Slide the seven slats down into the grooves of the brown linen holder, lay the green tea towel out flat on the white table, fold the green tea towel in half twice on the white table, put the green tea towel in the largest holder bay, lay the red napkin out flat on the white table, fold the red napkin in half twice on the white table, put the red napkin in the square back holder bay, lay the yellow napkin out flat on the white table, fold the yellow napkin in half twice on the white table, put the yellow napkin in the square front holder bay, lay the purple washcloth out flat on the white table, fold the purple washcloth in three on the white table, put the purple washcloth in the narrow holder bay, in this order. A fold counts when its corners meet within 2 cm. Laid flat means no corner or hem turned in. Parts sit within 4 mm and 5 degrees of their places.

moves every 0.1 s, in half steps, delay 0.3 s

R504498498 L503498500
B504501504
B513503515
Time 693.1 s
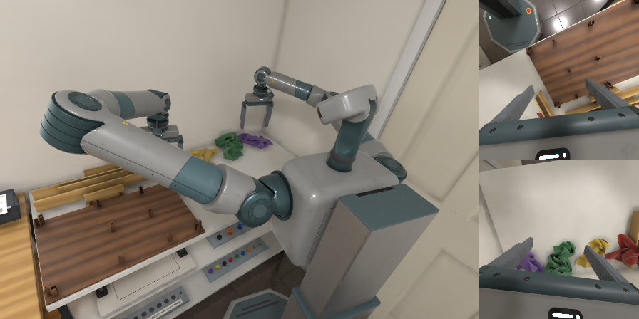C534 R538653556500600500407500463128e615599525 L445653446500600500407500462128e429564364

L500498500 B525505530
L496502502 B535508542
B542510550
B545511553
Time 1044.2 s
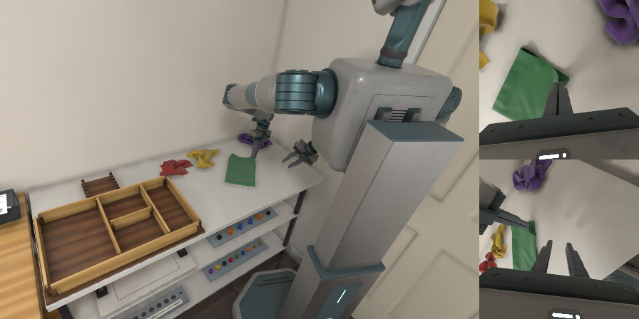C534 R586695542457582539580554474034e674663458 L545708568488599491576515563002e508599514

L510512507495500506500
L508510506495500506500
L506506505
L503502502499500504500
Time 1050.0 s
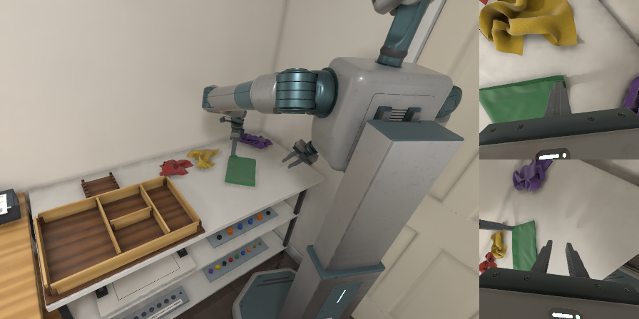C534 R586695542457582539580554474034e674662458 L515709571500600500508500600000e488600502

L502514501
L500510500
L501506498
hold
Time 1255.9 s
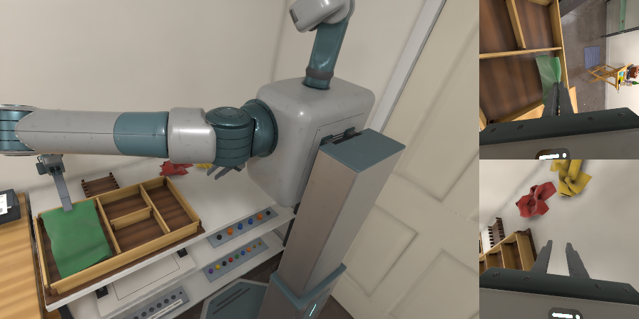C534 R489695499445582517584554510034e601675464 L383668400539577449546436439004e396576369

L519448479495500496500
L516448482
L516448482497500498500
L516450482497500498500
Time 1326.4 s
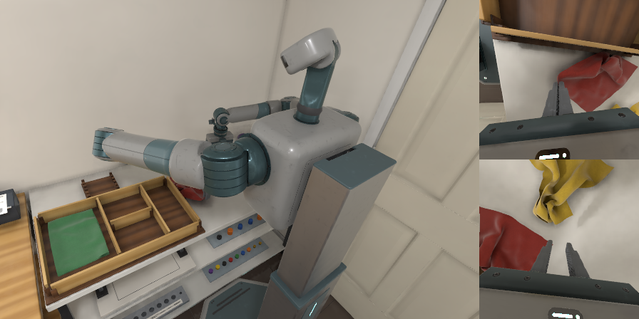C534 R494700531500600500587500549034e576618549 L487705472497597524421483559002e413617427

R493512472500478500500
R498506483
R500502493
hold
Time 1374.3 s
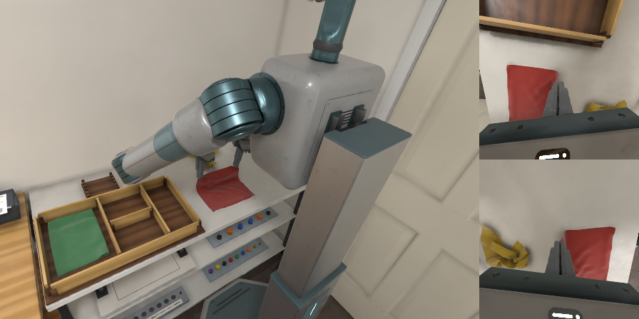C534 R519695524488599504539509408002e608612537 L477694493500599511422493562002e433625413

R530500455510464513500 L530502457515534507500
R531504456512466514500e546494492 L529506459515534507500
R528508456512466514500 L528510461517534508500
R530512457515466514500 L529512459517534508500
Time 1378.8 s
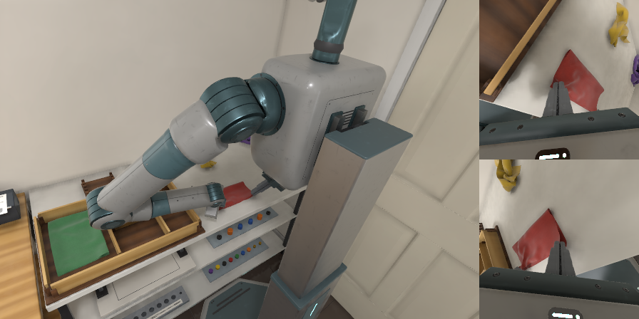C534 R541710493443581515581558492002e645617520 L499711462504581559512441580002e430633375

hold
hold
hold
hold
R500498497
L500498500
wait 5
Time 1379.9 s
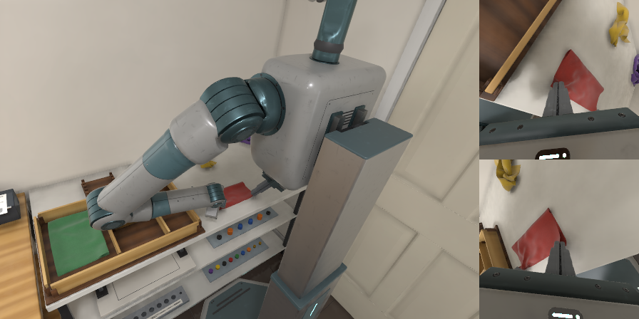C534 R541710493443581515581558491002e645618520 L499711462504581559512441580002e430633375

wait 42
R498496499500500500507 L501496498500500500507
L502496501
R496494499500500500506 L502494501500500500508
R494494498 L502494504
R494494498502498501504 L502494501500500500504
R498492496 L501492498
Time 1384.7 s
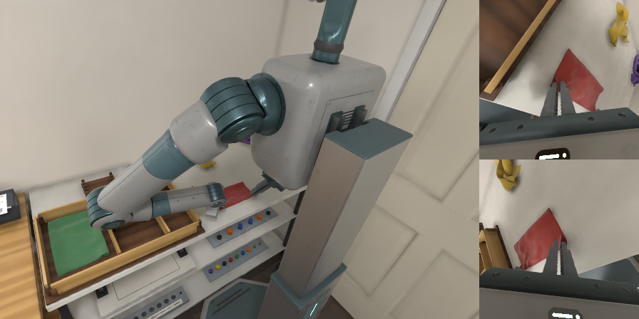C534 R541710493443581515581558491012e645617520 L499710463504581559512441580012e430633375

R504490495 L499488492
R512488494500500500500 L499486484
R517484491 L497482478
R521482489 L498482473
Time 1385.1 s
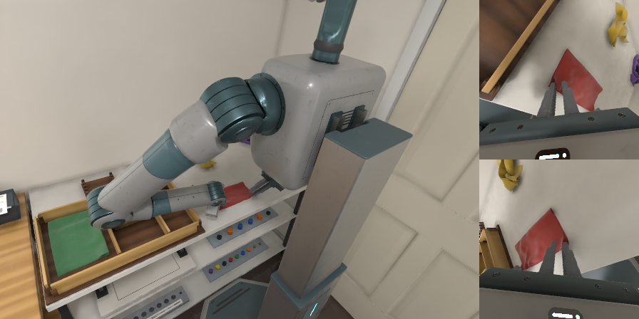C534 R540709492443581515581559492016e644618520 L499709463504581559512441580015e430633376

R523476490 L496478472
R522470491 L498474473
R517464498498502499505 L499468479500500500505
R510460503498504496500 L498464483499502502500
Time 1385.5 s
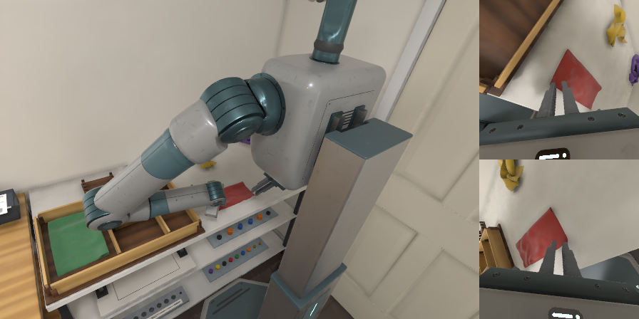C534 R542707491443581515581559492016e647616520 L499707460504581559512441580015e429632373

R502460517496510492500e492478524 L498466493495506504500e483482519
R494462531493518487500 L496468502491510506500e478478539
R486466545488524483504 L496472509487512507504
R481470551487528480500 L495474514484516508500
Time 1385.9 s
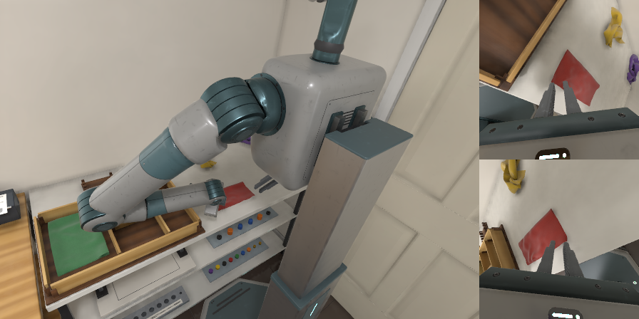C534 R546701491444582515581557490021e650613521 L498701456504581558513442580020e427630370

R479470554486528479504 L495474514484516508504
R480470553485530476500 L493474512484516508500
R479468554485530476503 L495474514484518508503
R478468551485530476500 L493476515483518509500
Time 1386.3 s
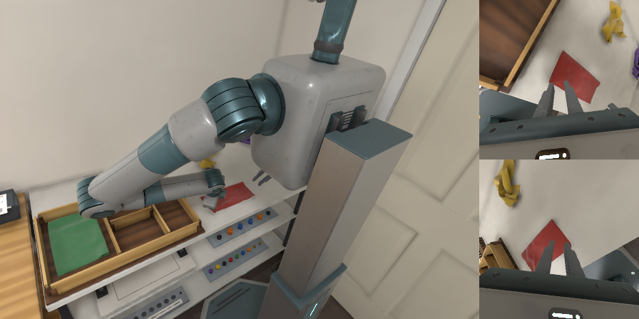C534 R543696499454587517584549476029e645610526 L498697458504585552521448583029e424626378

R479472554484530478500 L500478523483518509500
R481476558483530479500 L513482530482518511500
R485482562482532481500 L528490539480520510500
R489488567481534483500 L547500551480524510500
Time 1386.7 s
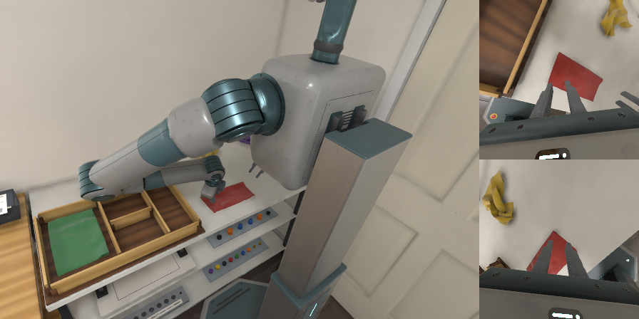C534 R540691508470594516584534457032e636608533 L496693461505590543532458585031e421621388

R494494571478534483505 L558506559480524510505
R495498572478534486500 L564508564480526510500
R495498572478534486497 L566508565478526509500
R494498571478534486500 L567508567478526509497
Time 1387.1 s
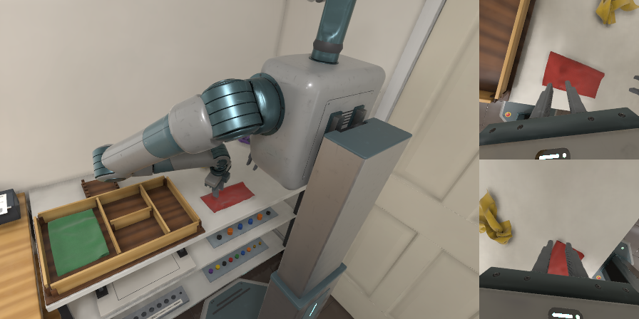C534 R537689519483598509577519439033e628604537 L501692468504595532544469584031e423619405

R493496572478534486500e465482519 L569508565480526510500
R493496572478534486500e461484518 L567508564480526510500
R493496572478534486500 L566510565480526510500
R492496570478534486500 L566508565480524510500
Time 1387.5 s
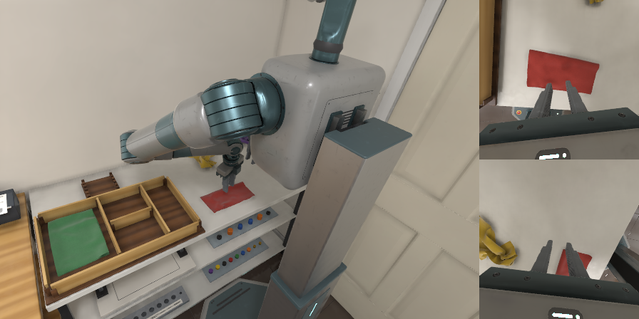C534 R536689532492600499564504423034e624601540 L512694480503598519558483580033e434617426

R492496570478534486500 L564508564480524510500
R492496567480532487500 L563506563481524508500
R493496558483528489500 L554506554484522508500
R493496542486522492500 L541504542488516506500
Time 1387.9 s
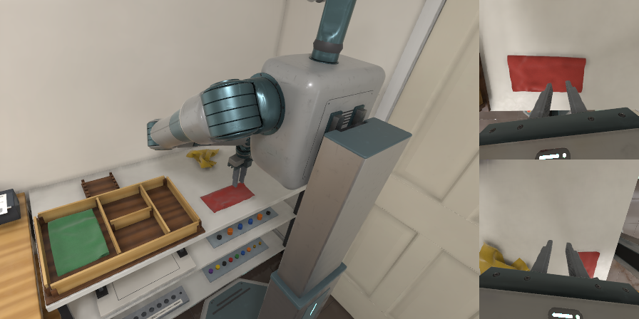C534 R535689544499599486547488413034e618599543 L523696491499600507570496571033e449614445

R495496526492514494500 L526502525494510505500
hold
L504498501500502500500
hold
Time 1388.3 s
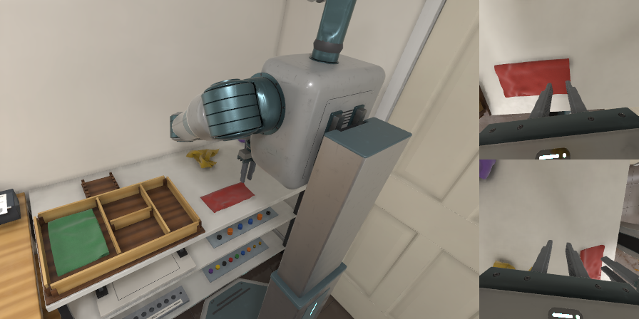C534 R534689554502597475532476408034e610599544 L532697500495600497578506562033e465611457

hold
hold
hold
hold
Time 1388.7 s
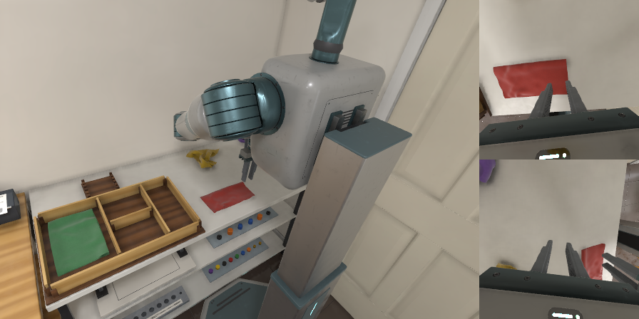C534 R534689555503597474530475408034e608599544 L533697501494600496579507561033e468611458

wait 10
L502512497500500500504
L505526496501500498500
L508542496
L511548496502502497500
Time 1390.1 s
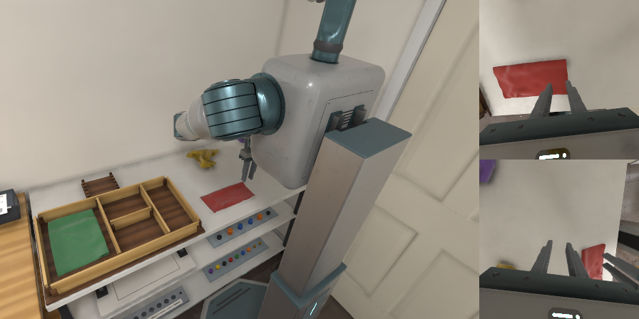C534 R534689555503597475530475408034e608599544 L533697501494600496579507561033e468611458

L511550496
L509548494
L508540496501500498503
L504530498501500498500
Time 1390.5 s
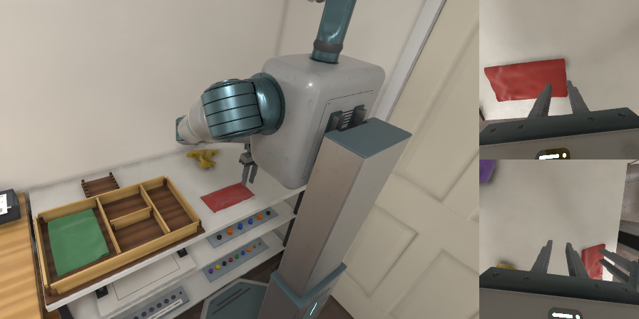C534 R534689555503597475530475408034e608599544 L534704501495600497579506561037e470614457

L501522498501500498496
L500518497
L498516496
L500516497
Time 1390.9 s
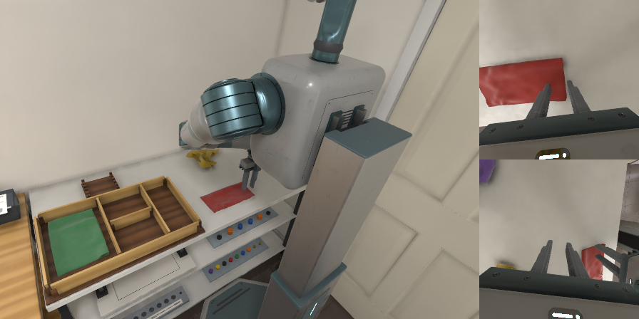C534 R534689555503597475530475408034e608599544 L536711501496600497579505561040e473617455

L500514497
L500510497
L500506497500500500503
L500506497500500500496
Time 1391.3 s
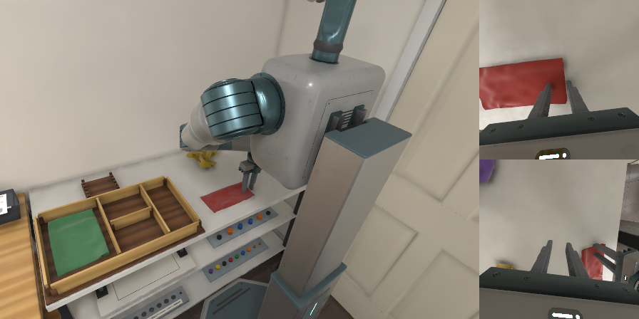C534 R534689555503597475530475408034e608599544 L535714501497600497579504561036e474619455

hold
L500504497499500502497
hold
L498504496499500502497
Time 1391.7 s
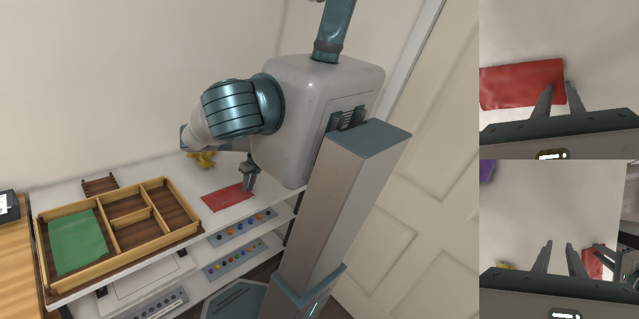C534 R534689555503597475530475408034e608599544 L535715501497600498580504560031e474619454

hold
L496504495499500502497
L496504495498500503500
hold
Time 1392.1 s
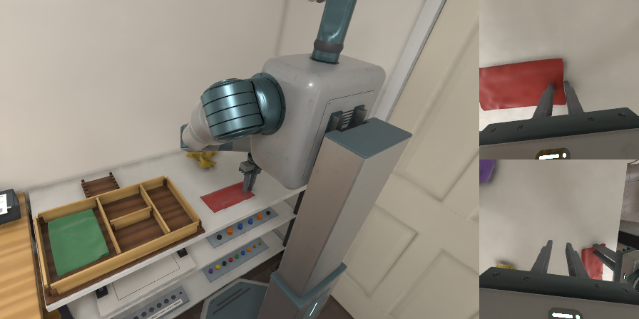C534 R534689555503597474530475408034e608599544 L536715501497600497580504560025e474619454

hold
L496504495498500503497
hold
hold
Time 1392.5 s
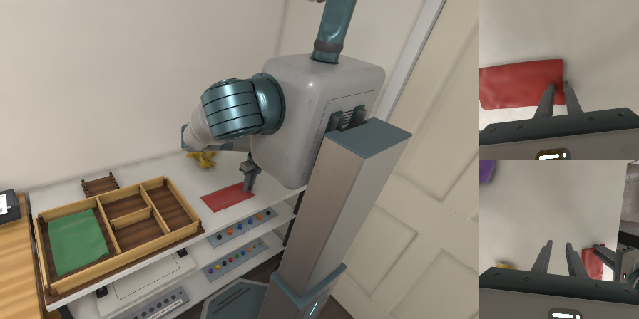C534 R534689555503597475530475408034e608599544 L536715501496600497580505560023e475619455

L496506495
hold
hold
L496506495499500502497
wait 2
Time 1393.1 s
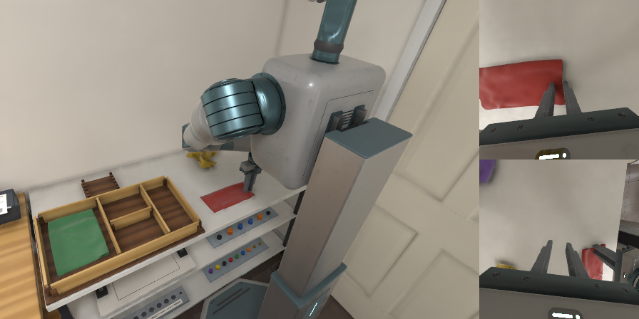C534 R534689555503597475530475408034e608599544 L536715501495600497580506560020e476619455

L495504494499498502497
hold
hold
L495504494499500502500
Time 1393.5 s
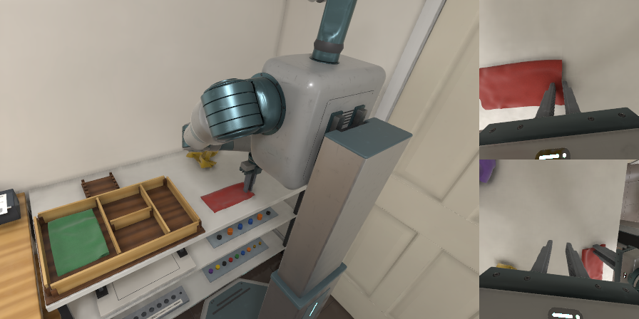C534 R534689555503597475530475408034e608599544 L536715501495600497580506560017e476619455

L495504494499500502497
hold
L496506495499500502497
hold
L496506495498500503497
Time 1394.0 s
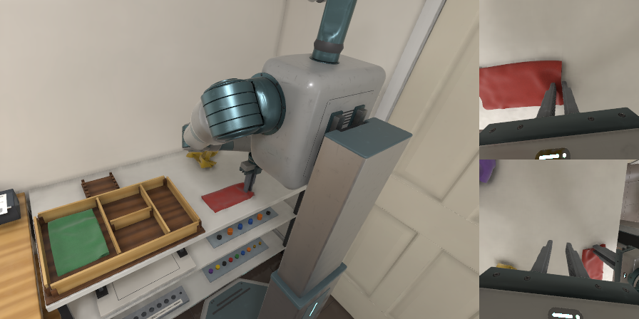C534 R534689555503597475530475408034e608599544 L536715501495600496579506560015e476619455

hold
hold
L496506495
hold
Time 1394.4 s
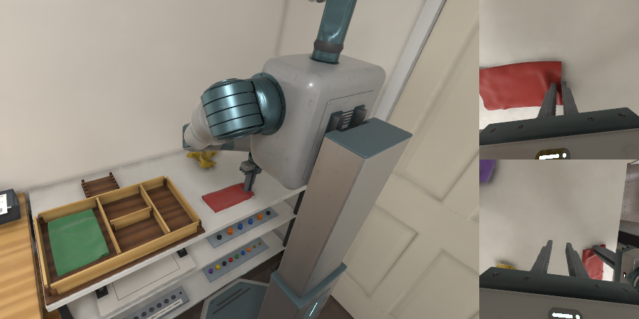C534 R534689555503597475530475408034e608599544 L536715501494600496579507560013e476619455

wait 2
L496500495500500500505
L496492495501500498508
L498484496504500495500
L498478499505500494510
L497478498
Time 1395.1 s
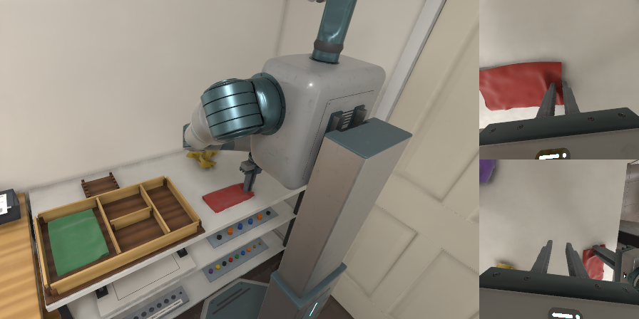C534 R534689555503597475530475408034e608599544 L535715501494600495579508560020e476619455

L495482496502500497512
L494488495
L494492495501500498513
L494496495
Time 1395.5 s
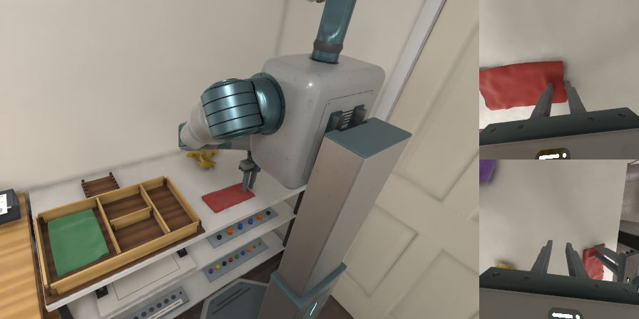C534 R534689555503597474530475408034e608599544 L535712501497600498580504560042e473618455

L494498495500500500505
L495500496
L495502496500500500500
L498506496
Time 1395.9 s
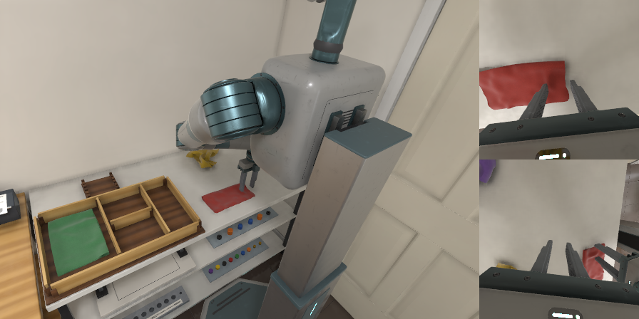C534 R534689555503597475530475408034e608599544 L534711500497600498580503560061e470618454

L498508496501500498500
L500510497
L498510499
L500510497
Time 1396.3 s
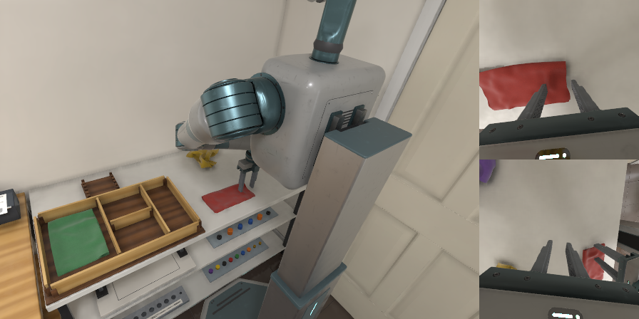C534 R534689555503597475530475408034e608599544 L534712500497600498580503560061e470618454

L500510497
L500510497
L500508497501500498500
L500506497
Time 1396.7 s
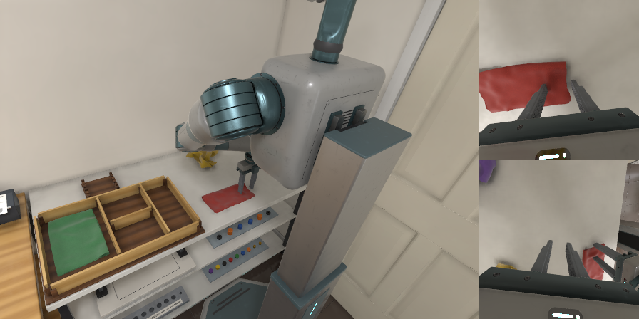C534 R534689555503597475530475408034e608599544 L533714500498600498580503560061e470619453

L500506497
hold
hold
L500504497500500500503
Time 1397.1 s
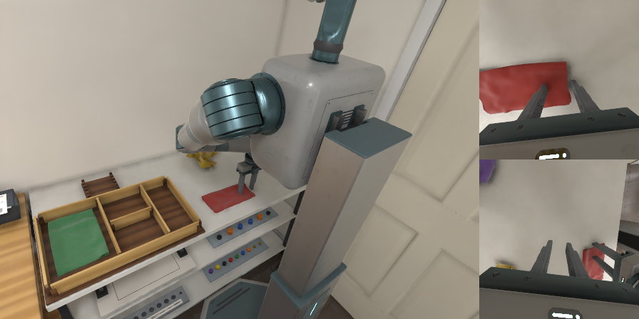C534 R534689555503597475530475408034e608599544 L533715500498600499580502560060e471620453

L498504496500500500503e502496504
L498504496500500500494
L498504496
L496504495500498500497
hold
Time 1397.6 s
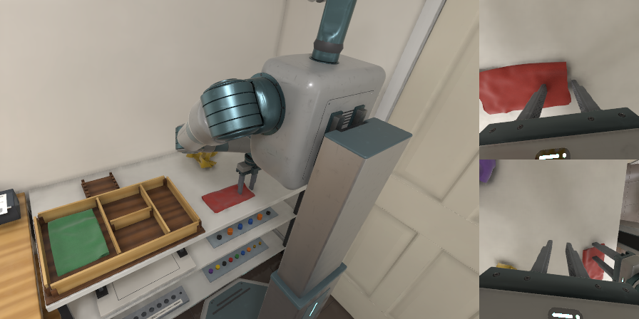C534 R534689555503597475530475408034e608599544 L533715500499600499580502560063e470619453

L495504494500500500497
L493504492
L493504492500500500496
L493504492
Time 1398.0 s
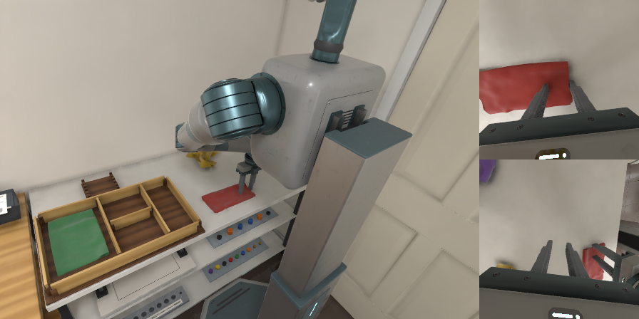C534 R534689555503597474530475408034e608599544 L533715500499600499579502561052e470619453

L495504494499500502497
L495504494
L495504494500500500496
L493504492
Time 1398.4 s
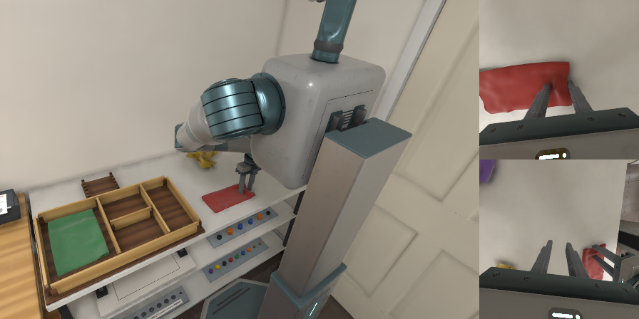C534 R534689555503597475530475408034e608599544 L533715500498600499580502561045e470619453

L490504493499500502497
L490504493
L492504494499500502497
hold
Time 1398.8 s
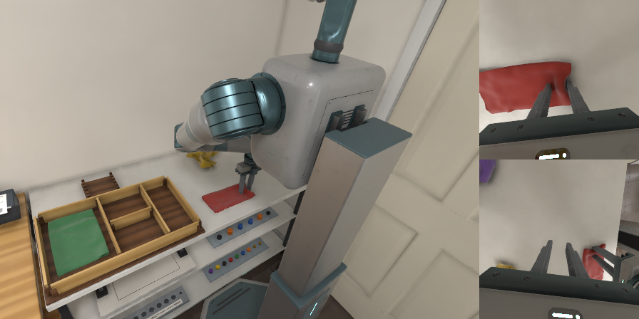C534 R534689555503597475530475408034e608599544 L532715499498600499580502561039e469619453

L492504494499500502497
L492504491
L492504491499500502497
hold
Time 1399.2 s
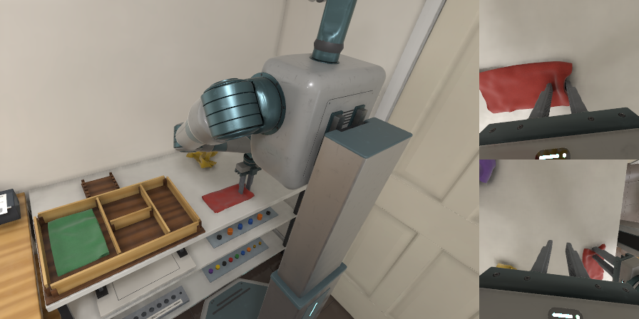C534 R534689555503597475530475408034e608599544 L532715499498600498580503560034e469619453

hold
hold
L495504494499498502497
L493504492500498500496
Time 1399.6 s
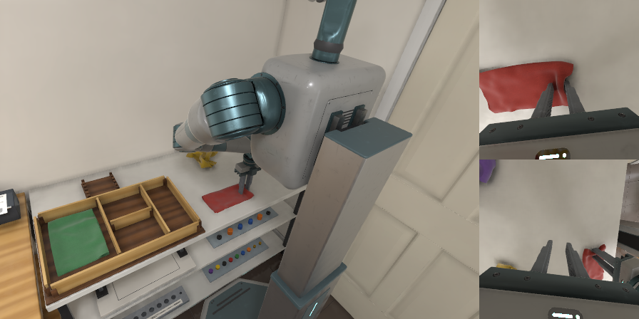C534 R534689555503597475530475408034e608599544 L531715498497600498580503560028e468619452

L495504494500500500500
L495504494500500500497
L495504494
L495504494500500500497
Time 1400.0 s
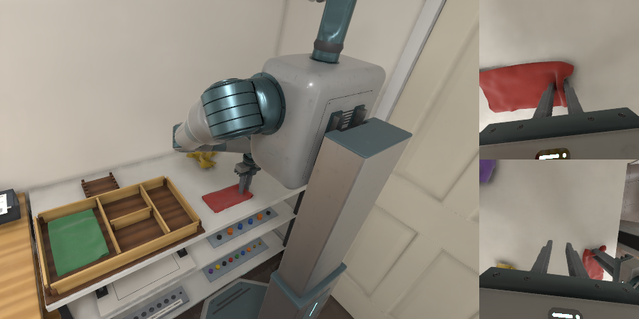C534 R534689555503597475530475408034e608599544 L530715498497600498579503561024e468619452

L493504492
L494504495500500500497
L492506494
L492506494499500502496
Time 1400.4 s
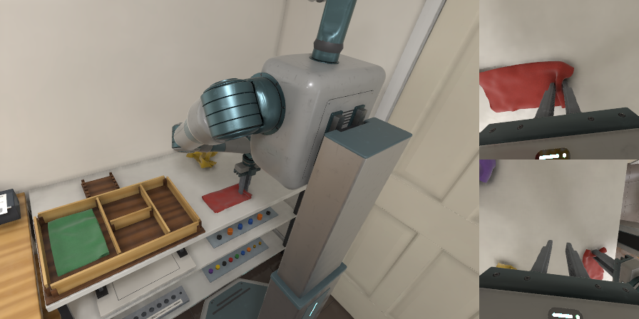C534 R534689555503597475530475408034e608599544 L530715497497600498579503561019e467619452

hold
L493506492499500502496
L493506492499500502500
L493506492498500503497
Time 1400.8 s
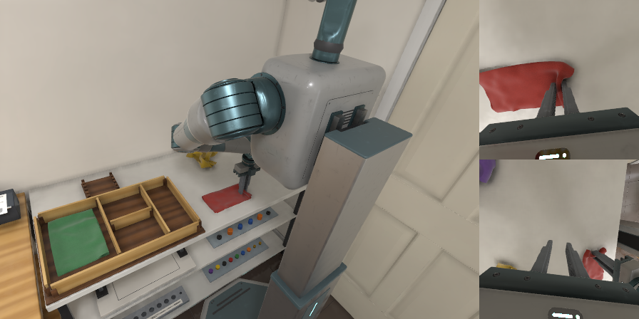C534 R534689555503597475530475408034e608599544 L529715497497600498580504560015e467619452

L493506492
L493506492496500505496
hold
L492506494496500505497
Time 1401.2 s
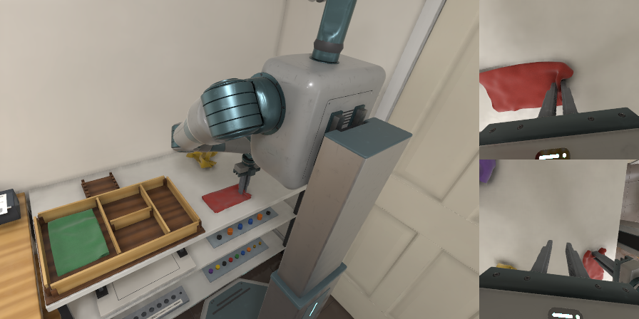C534 R534689555503597475530475408034e608599544 L529715497496600497580505560012e467619452

hold
L492506494498500503500
L495506494
hold
